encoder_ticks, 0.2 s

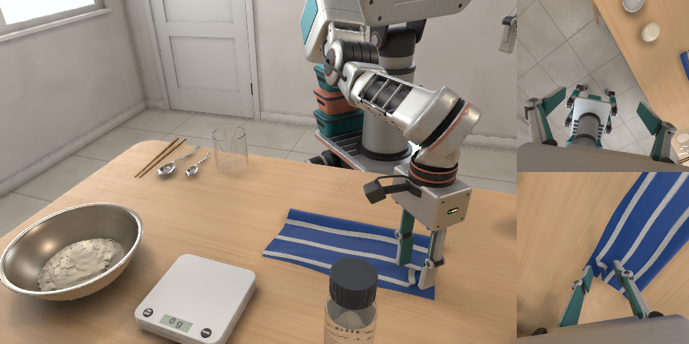R joints 65 17 -5 37 152 120 39, 714 -464 32, 0 0 -100, -100 2 0, 46. L joints 120 7 -102 89 -94 99 -132, 495 -19 284, 0 0 -100, 0 -100 0, 144. Torso joints 251. Camera 1090 -860 534, -81 28 -52, 37 93 -7
2783,2243,1996,2464,3773,3417,2491,46,3413,2126,884,3064,975,3172,542,144,251

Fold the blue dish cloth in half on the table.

2745,2230,2050,2533,3750,3396,2494,46,3412,2127,884,3064,975,3171,543,144,251
